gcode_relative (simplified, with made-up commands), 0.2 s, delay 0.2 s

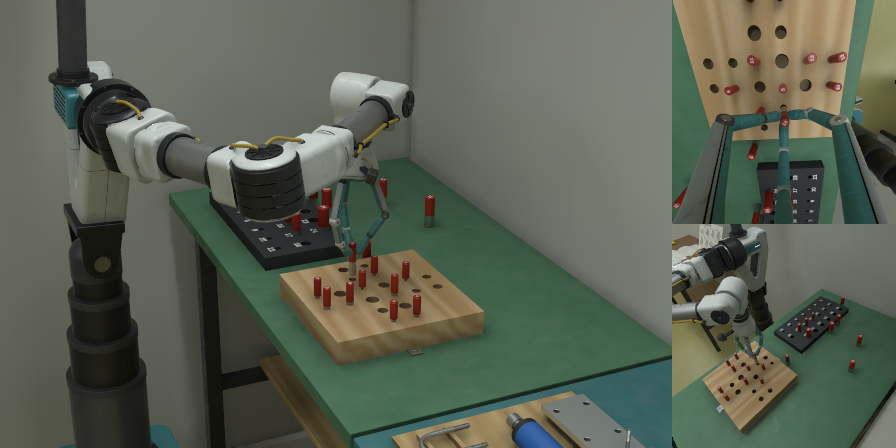R 413 -329 968, -2 -1 -100, -84 54 1, 8, tips 0 -10 198, 10 6 199, -9 5 199. Base. Camera -355 -1986 1819, 37 84 -40, 91 -41 0

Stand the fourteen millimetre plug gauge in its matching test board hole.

G91 G1 X-0.4 Y-0.4 Z-4.1 A0.0 B0.0 C0.0 S0.0
